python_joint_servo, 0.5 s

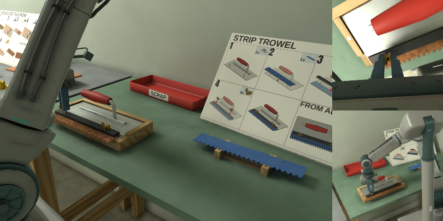R joints 10 31 72 113 -34 62 -90, 360 311 66, 0 0 -100, -23 -97 0, 12. Torso joints 380. Base. Camera -32 -436 396, 69 60 -40, 66 -75 1
arm.servo_j([0.167, 0.544, 1.254, 1.966, -0.591, 1.074, -1.563])
arm.gripper.move(0.012)
torso.move(0.380)
base.move(0.000, 0.000, 0.000)

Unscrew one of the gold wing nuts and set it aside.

arm.servo_j([0.063, 0.641, 1.156, 1.848, -0.659, 1.105, -1.570])
arm.gripper.move(0.007)
